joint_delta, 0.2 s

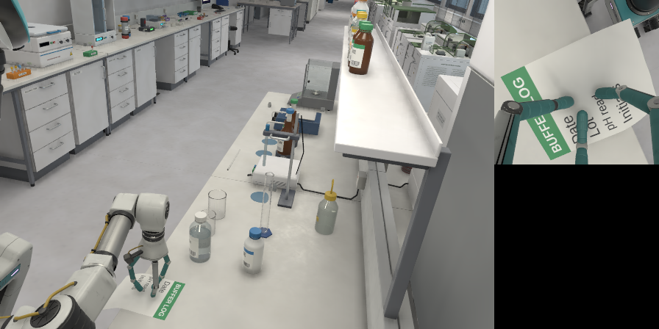R joints 129 4 -80 103 116 -96 -22, 488 162 13, -5 0 -100, -54 84 3, 27, tips 0 -11 200, 31 18 199, -5 12 193. Torso joints 133. Base. Camera 889 -651 890, -16 88 -45, 97 21 7

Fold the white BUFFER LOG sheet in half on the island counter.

R504505504504505502516503t500495501i500499500m500500500 B500500500
